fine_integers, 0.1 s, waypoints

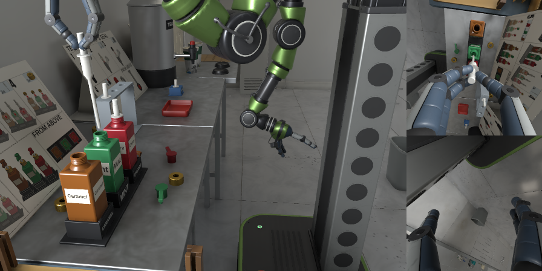R 17 -205 605, -65 -15 -75, 69 -52 -50, 126, tips 0 -75 146, 12 74 147, -12 74 147. L 538 462 1130, -4 -1 -100, 100 3 -4, 0, tips 0 9 145, 12 -11 146, -12 -5 146. Base. Camera 239 1055 1217, 12 -91 -41, -99 -12 -2
1690,-20518,60459,-23584,-14080,9981,12610,0,-7486,14559,1151,7370,14671,-1151,7369,14672,53762,46180,113017,-21721,-22371,525,0,0,903,14477,1152,-1052,14621,-1151,-526,14568,0,0,0

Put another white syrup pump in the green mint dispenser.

1724,-20575,60474,-23578,-14080,9979,12610,0,-7483,14560,1152,7360,14675,-1151,7360,14675,53688,46169,111612,-21724,-22371,517,0,0,445,14236,1151,-562,14439,-1151,-228,14452,-51,70,6
